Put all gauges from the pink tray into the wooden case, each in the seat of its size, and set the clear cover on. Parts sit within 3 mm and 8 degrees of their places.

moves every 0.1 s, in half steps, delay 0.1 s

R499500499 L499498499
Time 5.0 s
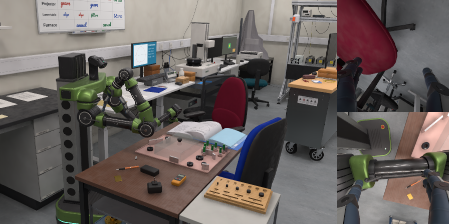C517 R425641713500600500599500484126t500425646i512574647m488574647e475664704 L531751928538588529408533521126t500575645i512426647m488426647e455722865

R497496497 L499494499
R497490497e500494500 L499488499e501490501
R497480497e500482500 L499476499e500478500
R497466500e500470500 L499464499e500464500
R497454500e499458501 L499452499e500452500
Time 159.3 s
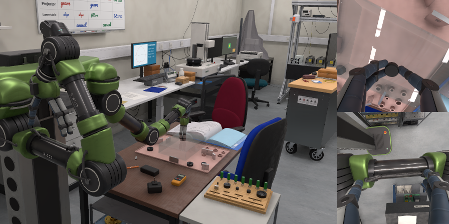C517 R415580472500600500587500451126t500425646i512574647m488574647e458604445 L533688726498600493520507598020t500518644i512482646m488481646e478653647

L500504500
hold
hold
hold
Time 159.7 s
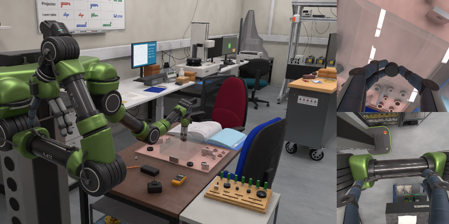C517 R415580471500600500587500451126t500425646i512574647m488574647e458604445 L533689726498600493519507598020t500519644i512482646m488481646e478652648

Li500521491
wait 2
L496498499t500488495i500511496m500511496
Lt500499500i500501500m500501500
Lt500501500i500499500m500499500
Lt500502500i500497500m500497500
Lt500503500i500496500m500496500
Lt500506500i500493500m500494500
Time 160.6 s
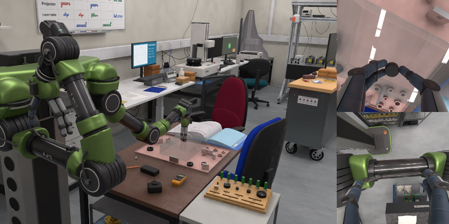C517 R415580471500600500587500451126t500425646i512574647m488574647e458604445 L533689726498600493519507598027t500522645i512479647m488478647e478652647

Lt500506500m500495500
hold
Lt500502501
hold
hold
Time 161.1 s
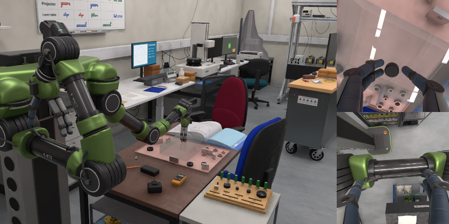C517 R415580471500600500587500451126t500425646i512574647m488574647e458604445 L533689726498600493519507598038t500528646i512473647m488473647e478652647

hold
L499498499
hold
L493488499
L486470498
L459456497501496499500
L423456494501492499500
L391466491501488499500
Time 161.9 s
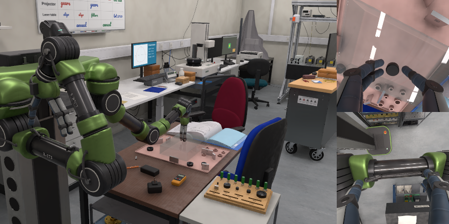C517 R415580471500600500587500451126t500425646i512574647m488574647e458604445 L530685726499600494518506598038t500528646i512473647m488473647e475654647

L368478489500486500500
L357490490501484501500t500507500i500494500m500493500
L352498488501484501500
L352510488501484501500m500495500
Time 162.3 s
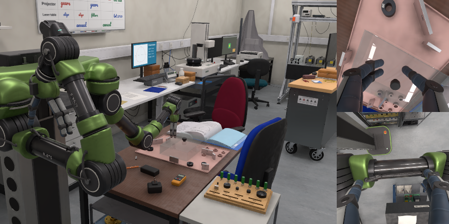C517 R415580471500600500587500451126t500425646i512574647m488574647e459604445 L510682725500600495511505599044t500531646i512470647m488470647e465663644

L352526488501484501500
L364544488501486501500
L381562490501488501500
L409572492500490500500
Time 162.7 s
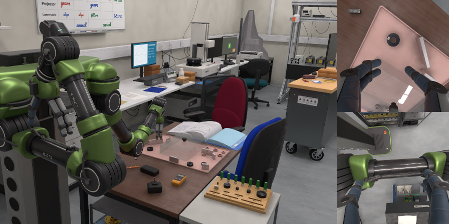C517 R415580471500600500587500451126t500425646i512574647m488574647e459604445 L488687723500600496502504600051t500535646i512467647m488467647e454671638

L442572495
L469558495500496500500
hold
hold
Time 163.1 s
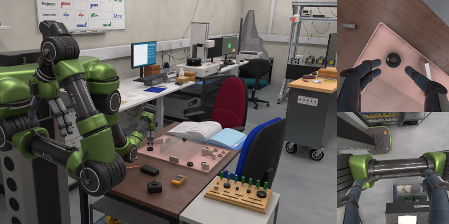C517 R415580471500600500587500451126t500425646i512574647m488574647e459604446 L479698722500600496499504600051t500535646i512467647m488467647e449675633

hold
hold
hold
L499514501
